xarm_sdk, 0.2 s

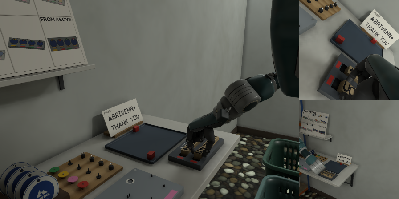R 300 -268 36, 4 -2 -100, 100 -6 4, 11, tips 16 29 124, 15 64 125, 7 45 63, -10 43 56, -22 42 51. Base. Camera 87 390 412, 49 -83 -29, -87 -50 -3
arm.set_servo_cartesian([300.3, -267.5, 36.5, 177.8, 1.1, 86.5])
arm.set_gripper_position(94)
arm.move_thumb(15.9, 28.9, 123.9)
arm.move_index(15.4, 64.2, 125.3)
arm.move_middle(7.0, 44.8, 63.0)
arm.move_ring(-9.8, 42.7, 55.6)
arm.move_little(-22.2, 41.9, 50.6)
base.move(0.0, 0.0, 0.0)

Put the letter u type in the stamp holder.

arm.set_servo_cartesian([300.5, -267.4, 36.6, 177.8, 1.1, 86.5])
arm.set_gripper_position(109)
arm.move_thumb(15.9, 27.4, 123.9)
arm.move_index(15.5, 65.8, 125.3)
arm.move_middle(6.9, 44.9, 63.0)
arm.move_ring(-10.0, 42.0, 56.3)
arm.move_little(-21.8, 41.9, 50.5)
base.move(-0.1, 0.1, 0.0)
